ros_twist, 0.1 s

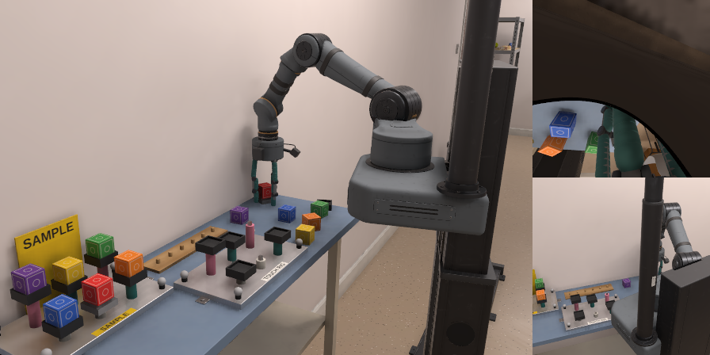R 468 -310 15, 0 0 -100, 74 -68 0, 57. Base. Camera 46 1133 543, 27 -92 -29, -96 -28 0

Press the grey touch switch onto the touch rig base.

twist: {linear: {x: -0.002, y: 0.007, z: 0.055}, angular: {x: 0.00, y: 0.00, z: 0.00}}
gripper: {position: 0.053}
cmd_vel: {linear: {x: 0.000, y: 0.000}, angular: {z: 0.00}}
